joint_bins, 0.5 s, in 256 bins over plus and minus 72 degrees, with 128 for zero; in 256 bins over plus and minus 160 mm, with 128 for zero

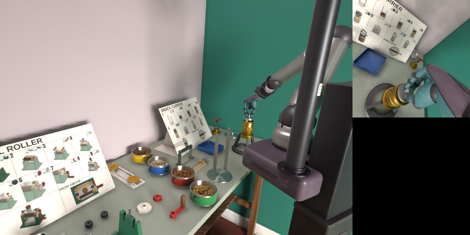R joints 80 35 56 109 -5 22 -44, 490 -198 230, 0 0 -100, 98 20 0, 7, tips 14 34 124, 23 56 125, 6 58 126, -10 43 56, -22 42 51. Torso joints 755. Base. Camera -422 727 582, 86 -42 -30, -43 -90 2

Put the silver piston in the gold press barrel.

125 132 124 129 126 123 127 0 128 128 128 128 128 128 128 128 128 128 128 128 128 128 128 128 128 128 128
